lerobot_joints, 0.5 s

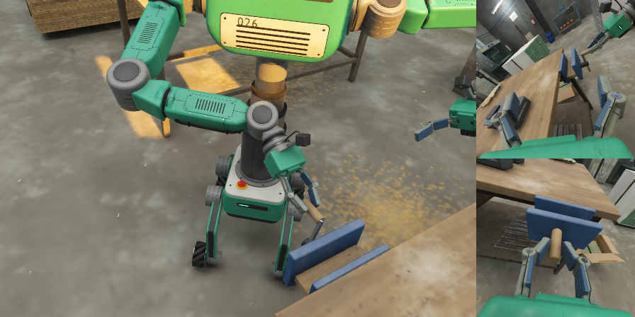R joints 71 9 91 95 13 50 69, 567 153 859, 69 59 -42, 65 -76 0, 21. L joints 66 107 98 132 26 -8 35, 433 422 972, 82 -53 -21, -57 -74 -35, 116. Torso joints 229. Camera 1121 79 1463, -74 -11 -67, -18 98 4
{"right_j1.pos": 71.2, "right_j2.pos": 8.6, "right_j3.pos": 90.7, "right_j4.pos": 95.1, "right_j5.pos": 13.2, "right_j6.pos": 50.4, "right_j7.pos": 69.0, "right_grip.pos": 18, "left_j1.pos": 65.9, "left_j2.pos": 107.1, "left_j3.pos": 97.6, "left_j4.pos": 132.0, "left_j5.pos": 26.4, "left_j6.pos": -7.6, "left_j7.pos": 35.4, "left_grip.pos": 100, "t1.pos": 229.4}

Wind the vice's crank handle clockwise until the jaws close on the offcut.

{"right_j1.pos": 70.4, "right_j2.pos": 15.2, "right_j3.pos": 89.5, "right_j4.pos": 90.0, "right_j5.pos": 13.9, "right_j6.pos": 39.6, "right_j7.pos": 66.7, "right_grip.pos": 16, "left_j1.pos": 65.9, "left_j2.pos": 107.2, "left_j3.pos": 97.6, "left_j4.pos": 131.9, "left_j5.pos": 26.4, "left_j6.pos": -7.7, "left_j7.pos": 35.5, "left_grip.pos": 100, "t1.pos": 229.3}
